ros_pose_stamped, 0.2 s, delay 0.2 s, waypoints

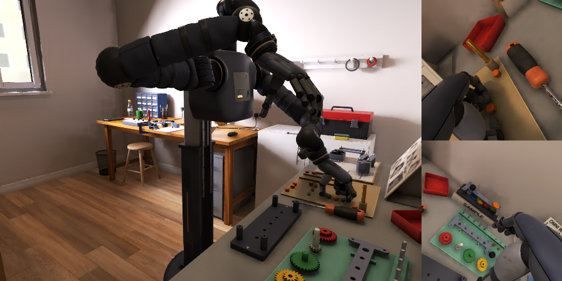R 448 -377 314, 0 0 -100, 100 0 0, 96, tips 15 -12 123, 21 106 124, 4 106 125, -13 107 122, -28 104 102. L 515 -62 2, 4 0 -100, -100 0 -4, 15, tips 17 -26 106, 17 -68 108, 6 -44 74, -10 -40 66, -21 -39 59. Base. Camera 646 -942 388, -57 79 -22, 81 59 0
right_pose: {position: {x: 0.4477, y: -0.3767, z: 0.3141}, orientation: {x: -0.707, y: -0.707, z: 0.000, w: 0.001}}
right_gripper: {position: 0.0960}
right_thumb: {thumb_x: 0.0150, thumb_y: -0.0120, thumb_z: 0.1231}
right_index: {index_x: 0.0211, index_y: 0.1057, index_z: 0.1242}
right_middle: {middle_x: 0.0040, middle_y: 0.1062, middle_z: 0.1253}
right_ring: {ring_x: -0.0125, ring_y: 0.1067, ring_z: 0.1216}
right_little: {little_x: -0.0281, little_y: 0.1044, little_z: 0.1022}
left_pose: {position: {x: 0.5147, y: -0.0618, z: 0.0022}, orientation: {x: -0.706, y: 0.708, z: -0.011, w: 0.014}}
left_gripper: {position: 0.0147}
left_thumb: {thumb_x: 0.0169, thumb_y: -0.0261, thumb_z: 0.1059}
left_index: {index_x: 0.0170, index_y: -0.0679, index_z: 0.1081}
left_middle: {middle_x: 0.0064, middle_y: -0.0436, middle_z: 0.0743}
left_ring: {ring_x: -0.0097, ring_y: -0.0403, ring_z: 0.0662}
left_little: {little_x: -0.0215, little_y: -0.0394, little_z: 0.0590}
base: {forward: 0.0000, left: 0.0000, turn_left: 0.000}

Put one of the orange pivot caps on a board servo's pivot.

right_pose: {position: {x: 0.4471, y: -0.3769, z: 0.3143}, orientation: {x: -0.707, y: -0.707, z: 0.000, w: 0.000}}
right_thumb: {thumb_x: 0.0149, thumb_y: -0.0119, thumb_z: 0.1231}
left_pose: {position: {x: 0.5146, y: -0.0618, z: 0.0027}, orientation: {x: -0.706, y: 0.708, z: -0.012, w: 0.014}}
left_gripper: {position: 0.0113}
left_thumb: {thumb_x: 0.0179, thumb_y: -0.0301, thumb_z: 0.1069}
left_index: {index_x: 0.0181, index_y: -0.0629, index_z: 0.1081}
left_middle: {middle_x: 0.0064, middle_y: -0.0437, middle_z: 0.0745}
left_ring: {ring_x: -0.0097, ring_y: -0.0404, ring_z: 0.0656}
left_little: {little_x: -0.0216, little_y: -0.0394, little_z: 0.0585}
base: {forward: 0.0000, left: 0.0000, turn_left: 0.001}
